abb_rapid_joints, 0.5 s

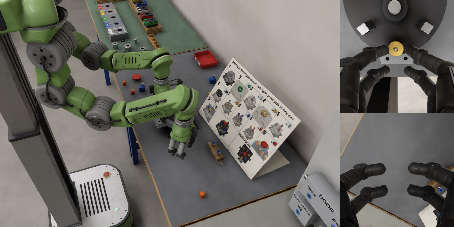R joints 30 -12 58 72 108 162 37, 424 -399 123, 0 0 -100, 76 65 0, 29, tips 18 -23 130, 18 23 131, -18 23 131, -18 -23 130. L joints -45 11 47 51 126 139 -102, 433 -152 112, 0 0 -100, -6 -100 0, 23, tips 18 19 147, 18 -20 147, -18 -20 147, -18 20 146. Torso joints 797. Base. Camera 135 -1057 1012, 25 67 -70, 94 -35 -1
T_ROB_R: MoveAbsJ [30.2,-12.2,57.8,71.9,107.7,161.8,37.0], vmax, fine, tool0;
T_ROB_R: g_MoveTo 29.2;
T_ROB_R: Set_thumb [18.5,-22.6,130.4];
T_ROB_R: Set_index [18.4,22.6,130.9];
T_ROB_R: Set_middle [-18.4,22.7,130.8];
T_ROB_R: Set_ring [-18.4,-22.5,130.4];
T_ROB_L: MoveAbsJ [-44.9,10.9,47.2,50.6,126.3,139.4,-102.1], vmax, fine, tool0;
T_ROB_L: g_MoveTo 23.4;
T_ROB_L: Set_thumb [18.4,19.5,147.0];
T_ROB_L: Set_index [18.4,-20.0,146.5];
T_ROB_L: Set_middle [-18.4,-19.7,146.6];
T_ROB_L: Set_ring [-18.4,19.5,146.5];
Set_torso [797.1];
Set_base [0.0,0.0,0.0];

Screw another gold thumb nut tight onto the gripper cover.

T_ROB_R: g_MoveTo 29.0;
T_ROB_R: Set_thumb [18.5,-23.0,130.7];
T_ROB_R: Set_index [18.4,23.0,131.3];
T_ROB_R: Set_middle [-18.4,22.9,130.0];
T_ROB_R: Set_ring [-18.4,-22.2,130.7];
T_ROB_L: MoveAbsJ [-45.0,11.1,45.9,51.6,126.3,139.3,-96.8], vmax, fine, tool0;
T_ROB_L: g_MoveTo 22.2;
T_ROB_L: Set_thumb [18.4,16.5,147.0];
T_ROB_L: Set_index [18.4,-17.6,146.5];
T_ROB_L: Set_middle [-18.4,-17.2,146.5];
T_ROB_L: Set_ring [-18.4,17.2,146.4];
